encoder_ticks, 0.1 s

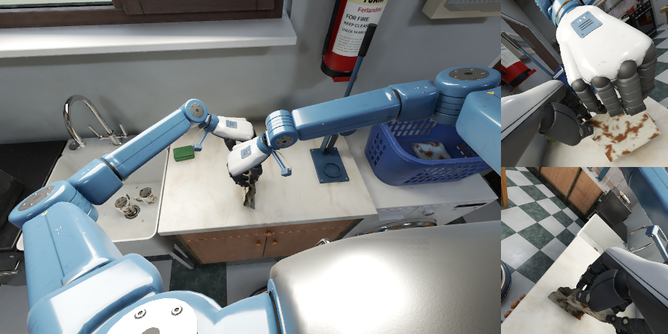R joints 78 18 -103 106 68 -47 2, 547 153 1081, 8 -12 -99, -1 99 -12, 0, tips 21 54 177, 31 76 178, 5 74 178, -18 70 173, -39 73 155. L joints 49 47 -64 93 108 -57 -65, 670 148 1077, -1 -23 -97, 0 97 -23, 0, tips 22 -52 177, 32 -75 179, 5 -73 179, -18 -70 173, -39 -73 155. Torso joints 651. Camera 122 185 1791, 56 -5 -82, -9 -100 0
2937,2248,875,3250,2824,1510,2068,0,21,54,177,31,76,178,5,74,178,-18,70,173,-39,73,155,2611,2587,1319,3105,3277,1396,1308,0,22,-52,177,32,-75,179,5,-73,179,-18,-70,173,-39,-73,155,651

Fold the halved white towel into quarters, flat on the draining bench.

2950,2311,882,3297,2851,1521,2041,0,26,95,159,28,56,169,6,62,172,-18,70,172,-39,73,155,2656,2561,1286,3138,3212,1400,1407,0,26,-94,158,28,-52,169,7,-59,172,-18,-70,173,-39,-74,155,651
